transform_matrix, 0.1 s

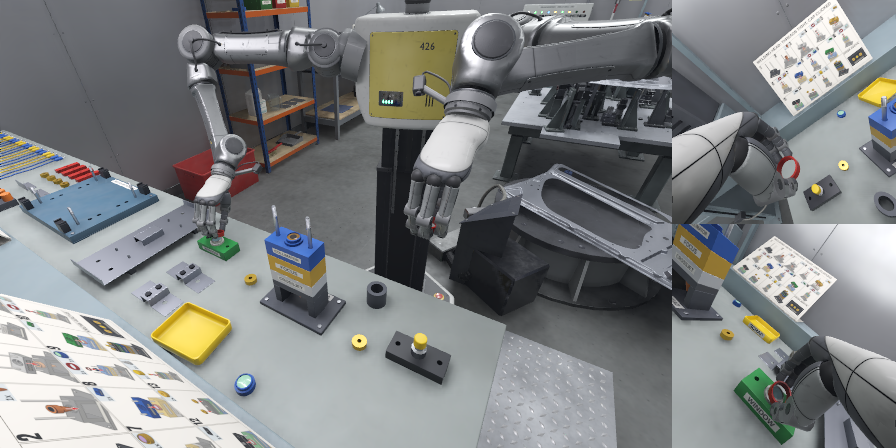R 487 -457 57, 31 1 -95, 95 3 31, 29, tips 15 27 134, 25 73 135, 7 73 135, -11 66 132. L 652 84 293, 0 0 -100, -97 25 0, 29, tips 15 -28 134, 25 -73 136, 6 -74 135, -12 -68 131. Base. Camera 1070 83 570, -78 -26 -57, -30 95 -4
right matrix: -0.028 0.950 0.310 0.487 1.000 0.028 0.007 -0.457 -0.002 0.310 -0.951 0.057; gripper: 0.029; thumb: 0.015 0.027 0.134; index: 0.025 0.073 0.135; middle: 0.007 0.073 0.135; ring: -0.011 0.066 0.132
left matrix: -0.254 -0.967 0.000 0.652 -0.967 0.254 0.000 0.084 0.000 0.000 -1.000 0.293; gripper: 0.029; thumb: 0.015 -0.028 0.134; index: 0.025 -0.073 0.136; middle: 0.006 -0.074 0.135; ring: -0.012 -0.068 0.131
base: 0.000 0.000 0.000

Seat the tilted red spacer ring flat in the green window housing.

right matrix: -0.029 0.983 0.180 0.492 1.000 0.029 0.001 -0.456 -0.004 0.180 -0.984 0.058; gripper: 0.014; thumb: 0.015 0.038 0.132; index: 0.025 0.066 0.134; middle: 0.007 0.069 0.134
left matrix: -0.254 -0.967 -0.001 0.652 -0.967 0.254 -0.001 0.083 0.001 0.000 -1.000 0.293; gripper: 0.014; thumb: 0.014 -0.041 0.131; index: 0.024 -0.064 0.133; middle: 0.006 -0.071 0.134
